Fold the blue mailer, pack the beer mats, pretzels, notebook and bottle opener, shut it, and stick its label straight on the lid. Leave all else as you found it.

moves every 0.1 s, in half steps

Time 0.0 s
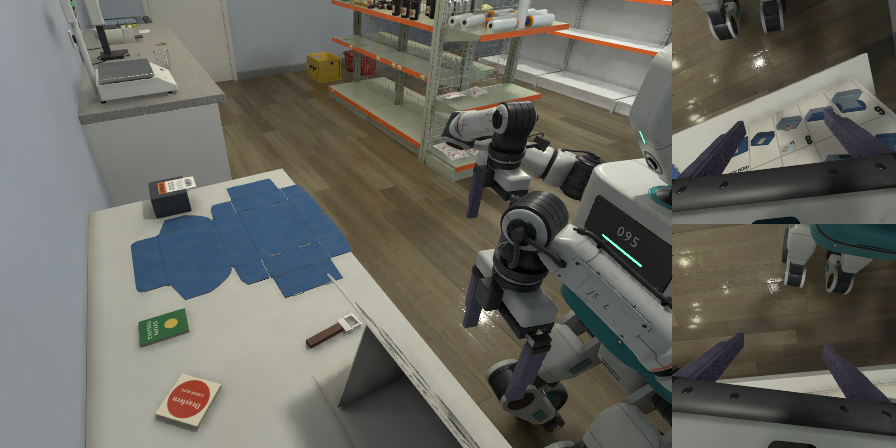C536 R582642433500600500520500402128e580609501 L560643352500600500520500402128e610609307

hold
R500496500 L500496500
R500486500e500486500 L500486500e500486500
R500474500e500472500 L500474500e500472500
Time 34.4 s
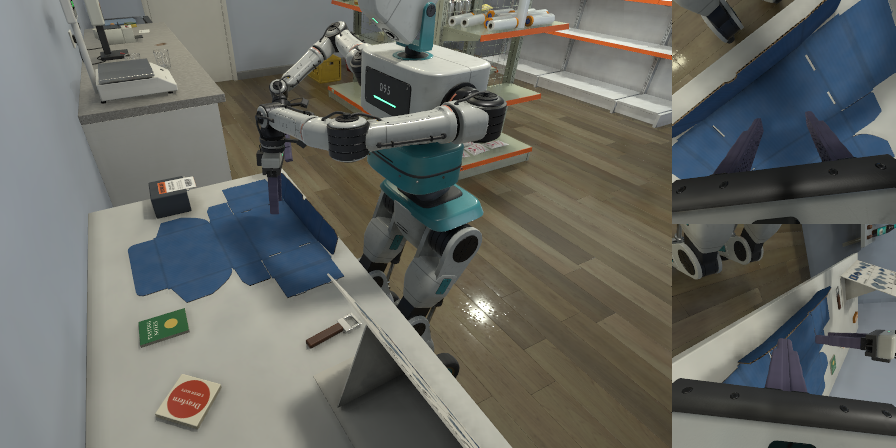C536 R457658560516562423483425436000e501580650 L454666502496600492499492400070e505591449

R464492537494522474500 L510488510496524500500
R461494534494522474500 L513492509497524501500
R461494531494522474500 L513492509496524503500
R460496528494522474500 L510494510495524502500
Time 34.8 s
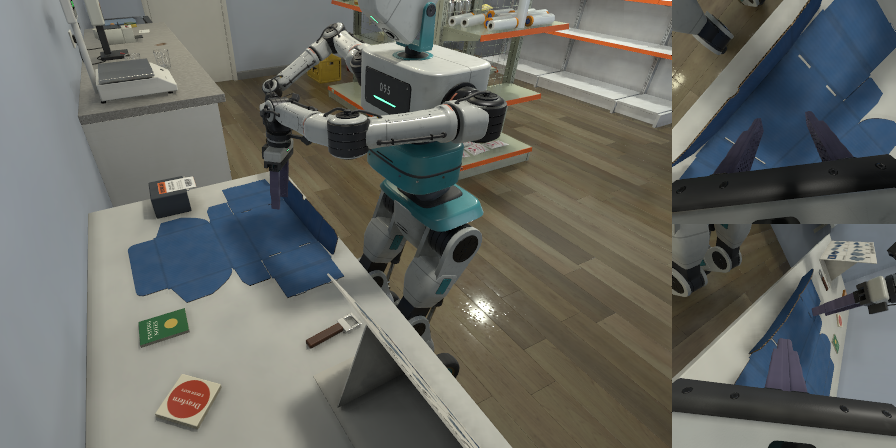C536 R448656568514555417457428445000e499581650 L457664504492599490481489403070e505589449

R458498527494522474500 L510496510496524500500
R457498525494522474500 L512496511496524500500
R455498521495522475500 L514496512495524502500
R454498518495522475500 L513496514496524503500e498488504
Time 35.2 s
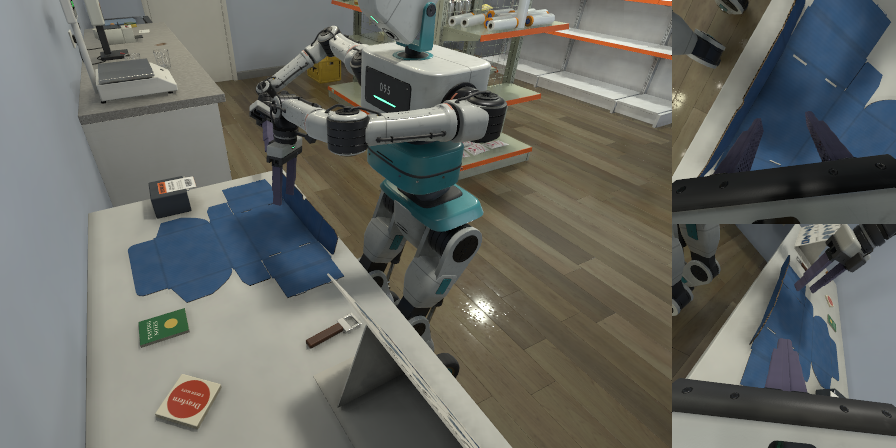C536 R439656573510548413435437458000e495584648 L460663507490599488463485408070e505588450

R454500518494524474500e479514493 L511496513497524501500
R455502517494524474500 L512498511496524500500
R457502513494522474500 L515498510496524500500
R459500509494522474500 L516496513496524503500
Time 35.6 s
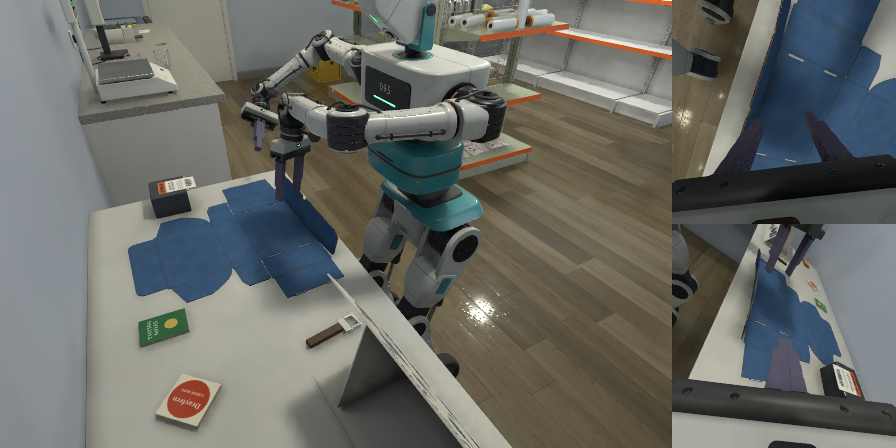C536 R429656577504542409417451474000e490587646 L462662509486598488446482418070e505586451

R459502505494524474500 L516498513496524503500e499488506
R455502503494524477500e482510491 L514498512496524500500
R452500501494522477500 L514498512496524500500
R450500500494522474500 L514502512496524500500
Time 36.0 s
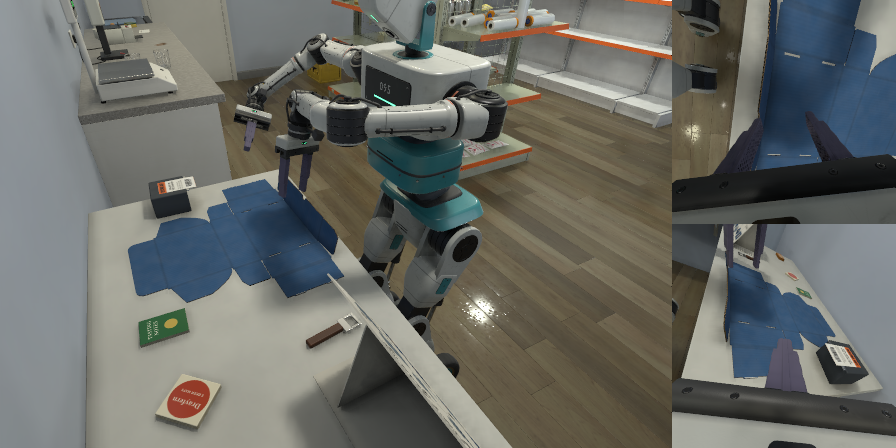C536 R418656577496538408406468491000e485589644 L466661512483598487432479430070e505583452

R447504497494524474500 L516508513496524500500
R446504491494524474500 L513508514496524503500
R446504487494522474500 L514508512496524503500
R446502487494522477500 L513508509496524500500
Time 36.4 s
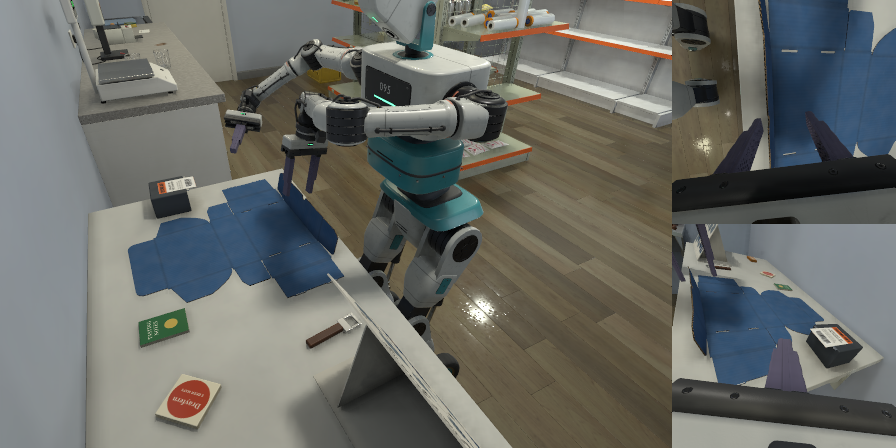C536 R406657575487535407401488509000e480593640 L469663515479597487420476445070e504583453

R449500486495520479500 L511508508496520500500
R458498489495516484500 L511506508497516501500
R472498494497512489500 L510504507499512502500
R485498499498506495500 L504502505500506500500
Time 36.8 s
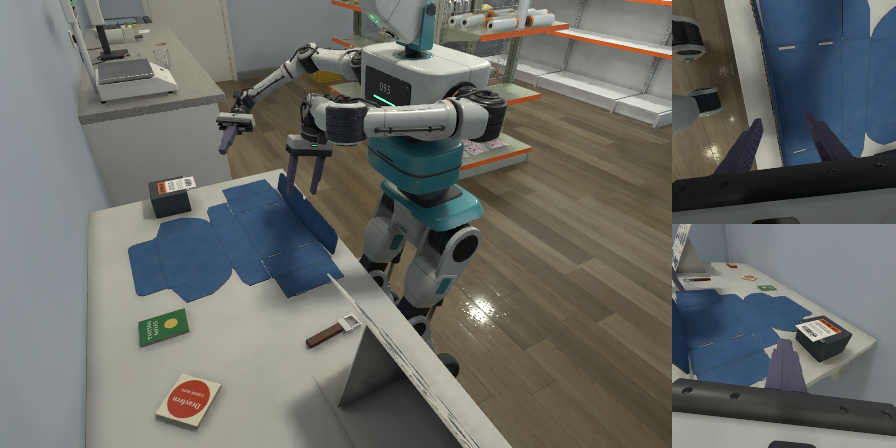C536 R398656573481534408402500520000e476595637 L471664516477597488415474455070e504584453

R496500500501502498500
hold
R500500500
L500502500
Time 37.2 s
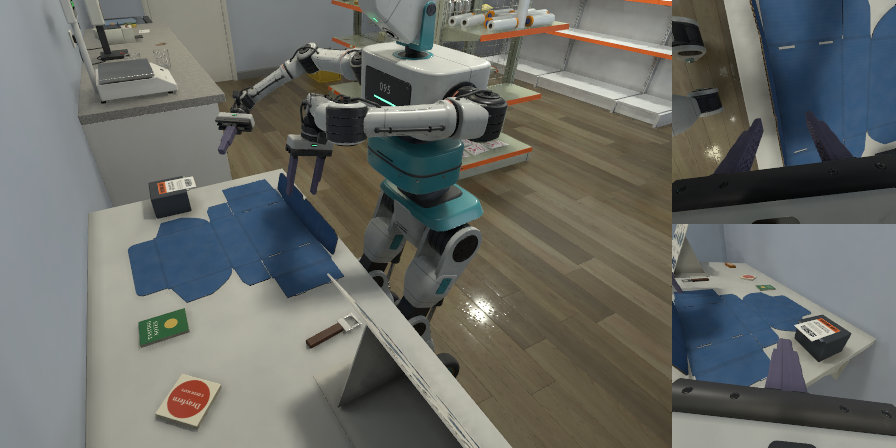C536 R398656573481534408402500520000e476595637 L471664516478597488415475455070e504584453

R500510500e500508500 L500510500e500512500
R500526500e500526500 L500526500e500526500
R500540500e500540500 L498540499e500540500
R500550500e498544499 L498550499e500546500
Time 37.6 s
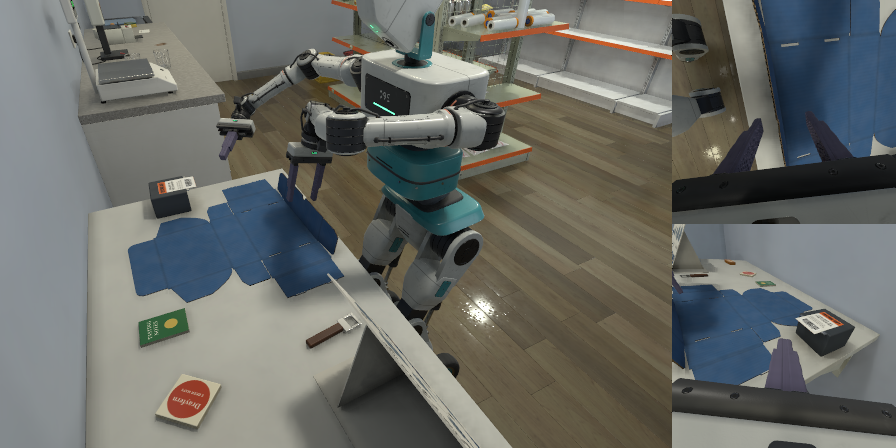C536 R398663573481534408402500520000e476600637 L471671516478597488415475455070e504589453

R500550500e496546498 L500550500e499546502
R500548500e498546499 L500548500e499546502
R500542500e502542501 L500540500e500542500
R500526500e504536505 L500526500e501534498
